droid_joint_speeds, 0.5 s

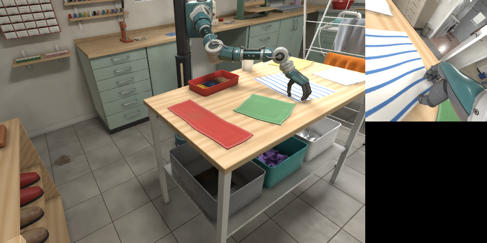R joints 36 59 -24 64 54 -55 12, 599 -558 866, 2 1 -100, 93 -36 1, 46, tips 14 15 124, 21 76 125, 4 76 125, -12 77 122, -28 79 109. Torso joints 691. Camera 283 -1646 1379, -21 82 -54, 98 21 -6

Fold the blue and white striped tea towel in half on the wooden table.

[-0.03, 0.02, 0.01, 0.05, -0.01, 0.00, 0.04, 0.67, 0.001, 0.007, 0.000, 0.000, -0.014, 0.000, 0.000, -0.017, 0.000, 0.000, -0.018, 0.000, 0.000, -0.019, 0.000, 0.000]
